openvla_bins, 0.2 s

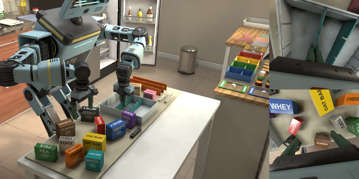R -243 103 1407, -5 90 43, -47 36 -81, 110. L -66 83 1744, -4 90 43, 88 24 -41, 6. Base. Camera 876, 5 -90 -43

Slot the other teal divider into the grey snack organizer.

128 128 128 128 128 128 255 128 128 128 128 128 128 43 128 128 128
